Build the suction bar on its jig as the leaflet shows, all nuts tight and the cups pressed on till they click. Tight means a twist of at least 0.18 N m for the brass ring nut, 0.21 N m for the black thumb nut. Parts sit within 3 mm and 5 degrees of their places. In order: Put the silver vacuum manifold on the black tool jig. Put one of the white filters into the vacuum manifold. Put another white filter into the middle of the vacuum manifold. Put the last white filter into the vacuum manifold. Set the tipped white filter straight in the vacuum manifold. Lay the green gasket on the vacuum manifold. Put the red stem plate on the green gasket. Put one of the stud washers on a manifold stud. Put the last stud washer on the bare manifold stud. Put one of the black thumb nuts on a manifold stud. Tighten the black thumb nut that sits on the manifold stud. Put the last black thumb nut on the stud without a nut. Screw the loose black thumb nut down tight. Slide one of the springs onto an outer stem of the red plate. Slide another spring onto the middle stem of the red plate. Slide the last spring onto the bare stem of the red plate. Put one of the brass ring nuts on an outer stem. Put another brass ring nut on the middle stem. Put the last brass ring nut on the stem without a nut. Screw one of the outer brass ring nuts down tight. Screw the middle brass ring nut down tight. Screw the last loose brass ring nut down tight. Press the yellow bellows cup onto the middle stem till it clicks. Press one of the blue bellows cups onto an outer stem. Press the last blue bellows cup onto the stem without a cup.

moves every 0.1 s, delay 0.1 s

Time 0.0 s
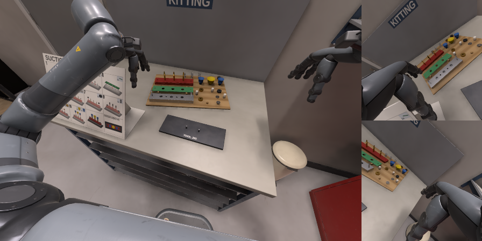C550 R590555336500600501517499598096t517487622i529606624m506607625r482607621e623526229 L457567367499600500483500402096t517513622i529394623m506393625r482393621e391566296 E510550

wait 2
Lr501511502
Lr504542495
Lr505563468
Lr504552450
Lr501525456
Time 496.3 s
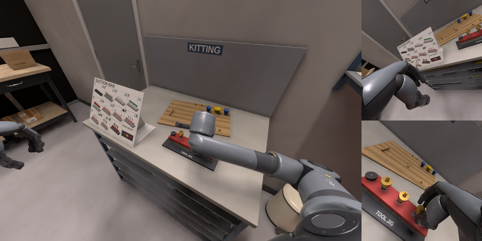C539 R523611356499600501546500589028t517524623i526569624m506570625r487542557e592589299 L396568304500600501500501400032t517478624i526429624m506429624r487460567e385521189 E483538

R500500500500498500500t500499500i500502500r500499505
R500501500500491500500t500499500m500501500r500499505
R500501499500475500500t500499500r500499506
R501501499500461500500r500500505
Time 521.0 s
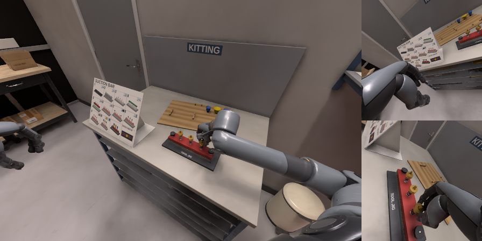C539 R524612356500600500481500598013t513531622i525564624m506557621r486543556e605583286 L395568304499600501500501400032t517478624i526429624m506429624r487460567e384521189 E483538

Rm500496498
hold
R494499500500501500500t510524492m500499500
R494499500500518500500
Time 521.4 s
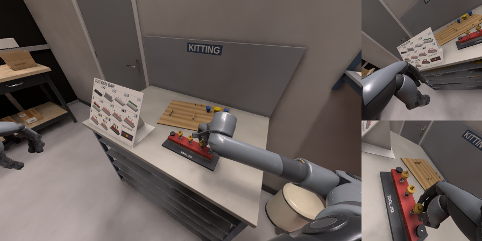C539 R523612356500600501488499599009t510533621i525564624m506554620r486543556e604585287 L395568304499600501500501400032t517478624i526429624m506429624r487460567e384521189 E483538

R494499501499538500500t511522492
R494499501500533500500t512519494i499487496m500499500
R493498501500515500500t511520494i499486497m500497500
R494498500t512518495i499487497
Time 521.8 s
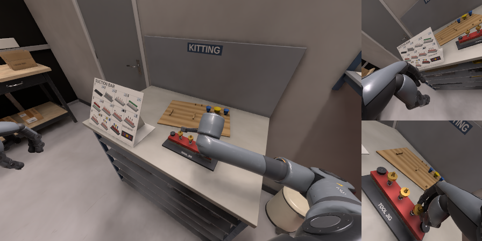C539 R524612356500600501527499596007t506535621i525563624m506554621r486543556e596591293 L395568304499600501500501400032t517478624i526429624m506429624r487460567e384521189 E483538

R494498500500500500500t512517496i499488497m500498500
Rt510515496m500499500
R493499501t509510498i499491498m500503501r500499502
Rt507499500i500500499m500510502r500499505
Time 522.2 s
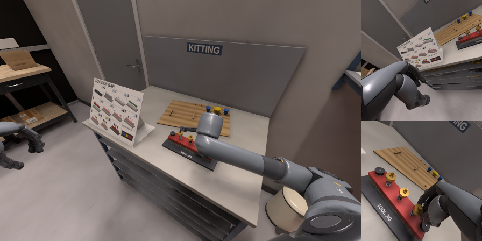C539 R524612356500600501528499596006t505535621i525563625m506554621r486543556e595591294 L395568304499600501500501400032t517478624i526429624m506429624r487460567e384521189 E483538

Rt511489502i501507499m500516503r500497507
Rt512488502i501508499m500514502r500499507
Rt512489502i501507500r500499505
Rt507494500i500503500r500500504
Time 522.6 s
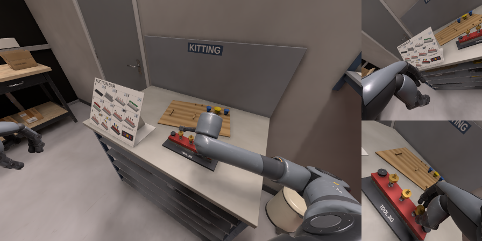C539 R523612356499600501528499596029t515524623i526570624m506569624r487541564e595591294 L395568304500600501500501400032t517478624i526429624m506429624r487460567e385521189 E483538

Rt501499500
R503500499 L503499501
Rt498502500
hold
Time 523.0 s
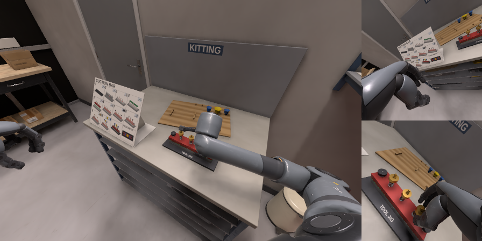C539 R523612356499600501528500596033t518521623i526571624m506571624r487541567e594591294 L396568304500600501500501400032t517478624i526429624m506429624r487460567e384521190 E483538

hold
hold
R500500500 L499500499
hold
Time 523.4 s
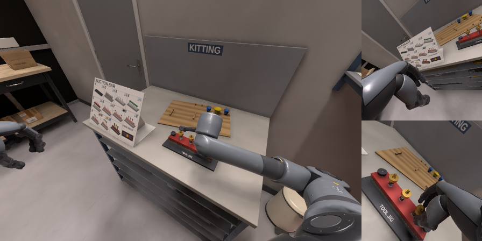C539 R523612356499600501528500596032t517522623i526571624m506571624r487541567e595591294 L396568304500600501500501400032t517478624i526429624m506429624r487460567e385521190 E483538

hold
R499500500
R499500500500491500500
R500501500500469500500
R501501499500452500500 L501499500
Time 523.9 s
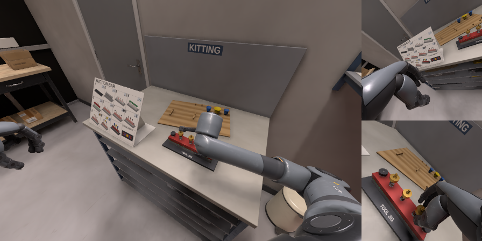C539 R523612356500600500523500597032t517522623i526571624m506571624r487541567e596591293 L395568304500600501500501400032t517478624i526429624m506429624r487460567e385521189 E483538

R501500498500446501500
R501499499500445501500
R500499500500446501500
R500499500500447501500 L499501500
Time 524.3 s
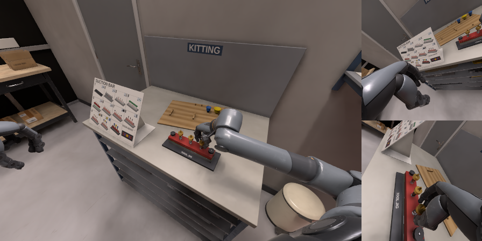C539 R523612356500600500449500586032t517522623i526571624m506571624r487541567e608580284 L395568304500600501500501400032t517478624i526429624m506429624r487460567e384521190 E483538

R501500501500448501500
R501498501500452501500
R499498500500471502500
R499499499
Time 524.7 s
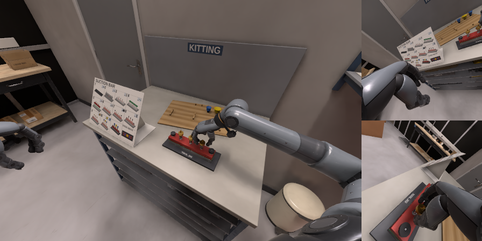C539 R523612356500600501404500527032t517522623i526571624m506571624r487541567e609573288 L396568304500600501500501400032t517478624i526429624m506429624r487460567e385521189 E483538

R500500499500498500500
Rt500503500i500498500m500497500
Rt500508500i499493500m500492500
Rt500510500i499490500m500490500 L500500501
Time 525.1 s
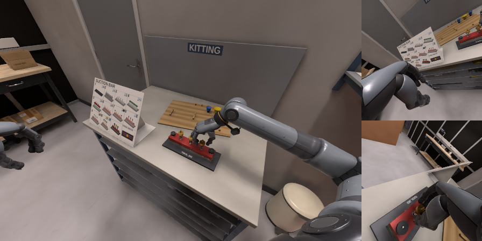C539 R523612356499600501402499518031t517523623i526571624m506570624r487541567e608574289 L396568304500600501500501400032t517478624i526429624m506429624r487460567e385521190 E483538

Rt500505499i500498500m500498499r500500499
R500499500t501518494i500495498m500494497r500500497
Rt503532486i499489495m500487493
R500500500500505500500t505537483i499484494m500483492r500500497
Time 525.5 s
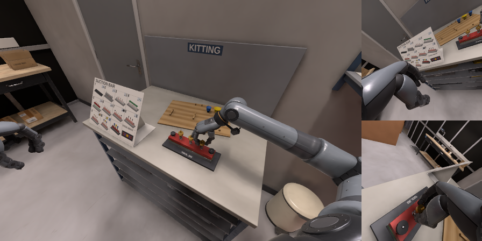C539 R523612356499600501402499518020t517528623i525565624m506565624r487541566e608574289 L395568304500600501500501400032t517478624i526429624m506429624r487460567e385521190 E483538

R499500501500525500500r500500497
R498499501500543500500t504536483i499483494m500480491r500500497e507507483
R498499502500552500500r500500497e502521484
R499499503501552500500t508537482i499487495m500478490r500500497
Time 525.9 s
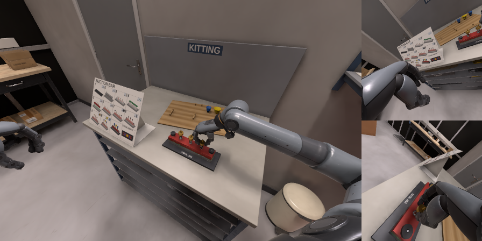C539 R523612356500600500418500558016t512531622i525561623m506567624r487541561e610577284 L396568304500600501500501400032t517478624i526429624m506429624r487460567e385521190 E483538

R501499503501534500500
R502498504t516535484i499490496m500478490r500501497
R502498504501503500500t519533486i499493498m500479491
Rt520532486i499494498m500480491
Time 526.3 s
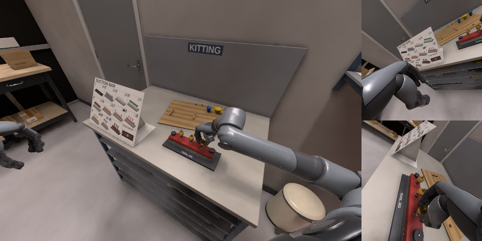C539 R522612355499600500446500584014t505531621i525558622m506567624r487541559e610580283 L396568304500600501500501400032t517478624i526429624m506429624r487460567e385521190 E483538

R502499503t521532487i499495498r500501499
Rt514524492i500496498m500485494
Rt497507498i500499500m500494498
Rt488493501i500502501m500501500r500499501
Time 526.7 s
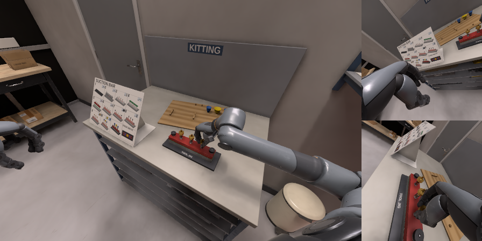C539 R522612356499600501447499585009t522536622i525557622m506567625r486542557e609580283 L396568304500600501500501400032t517478624i526429624m506429624r487460567e385521190 E483538

Rt487490502i500503501
Rt490491501i500504501m500502500
Rt493495499i500504500m500502499
Rt494495499i501507501m500505500r500500501
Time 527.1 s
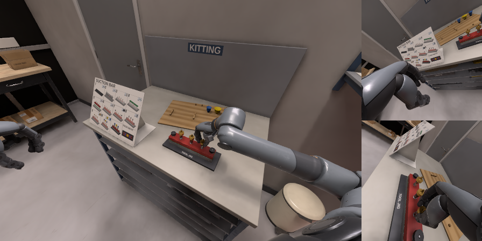C539 R522611356499600501448499585020t512527623i525561623m506568625r487541558e609580284 L396568304500600501500501400032t517478624i526429624m506429624r487460567e385521190 E483538

Rt500495500i501509501m500503500r500499505
Rt504495500i501510501m500501500r500499505
Rt507499501i500504501m500499500r500499506
Rr500500504
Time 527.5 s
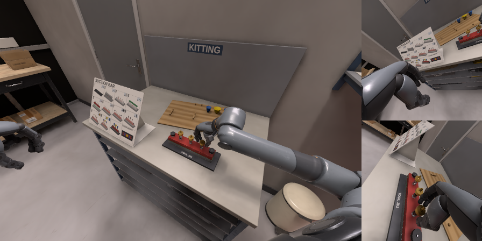C539 R523611356499600501448499585034t512521623i526572624m506572625r487540562e609580283 L396568304500600501500501400032t517478624i526429624m506429624r487460567e385521189 E483538

Rt503501501r500500503
R499500500t502501500r500500502
hold
hold
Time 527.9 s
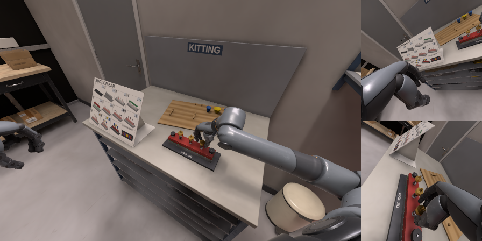C539 R523611356499600501447499585032t516522624i526571625m506571625r487540566e609580283 L395568304500600501500501400032t517478624i526429624m506429624r487460567e385521189 E483538

R501484500
R502472500t500497500i500503500m500503500
R508478504499502500500t500491500i501509500m500509500
R517493511499505500500t500486500i501514500m500514500
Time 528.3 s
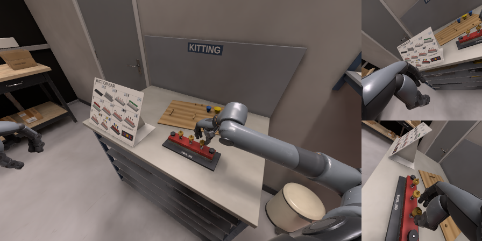C539 R523605356499600501447499585033t516522623i526572625m506572625r487540566e609577284 L395568304500600501500501400032t517478624i526429624m506429624r487460567e385521189 E483538

R529500519500508500500t500488500
R537502523500511500500
R543502526500513500500
R544502528500514499500i500501500
